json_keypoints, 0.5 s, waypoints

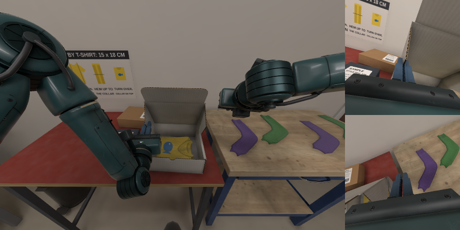R 476 -205 241, 76 -19 -62, -24 -97 1, 5. L 477 96 165, 100 2 8, 2 -100 6, 3. Base. Head 0 32. Camera 119 0 430, 85 0 -52, 0 -100 0
{"right": {"points": [384.8, -181.9, 315.8, 478.9, -192.9, 241.0, 473.0, -216.9, 241.2]}, "left": {"points": [356.9, 93.1, 155.7, 476.7, 84.5, 165.5, 476.3, 107.0, 164.3]}, "base": [0.0, 0.0, 0.000], "head": [0.001, 0.551]}

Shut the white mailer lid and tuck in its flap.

{"right": {"points": [412.0, -174.5, 412.1, 477.5, -174.1, 311.1, 474.3, -195.7, 311.2]}, "left": {"points": [356.5, 94.0, 155.4, 476.3, 85.2, 164.7, 475.9, 108.4, 163.4]}, "base": [-0.3, 0.0, 0.000], "head": [0.003, 0.553]}
